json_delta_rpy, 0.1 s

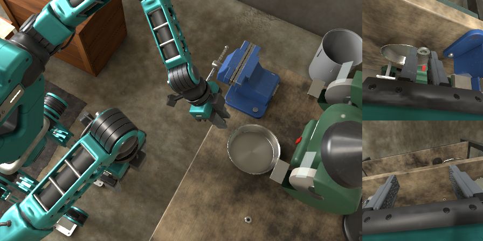R 434 25 243, 0 0 -100, 0 100 0, 94. L 557 296 84, 56 10 -82, -18 98 0, 22. Camera 621 -129 1025, -16 36 -92, 88 47 3

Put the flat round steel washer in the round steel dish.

{"left": {"position": {"x": 5.1, "y": -1.2, "z": 0.3}, "rotation": {"roll": 0.0, "pitch": 0.0, "yaw": -0.2}, "grip": 0.00}}
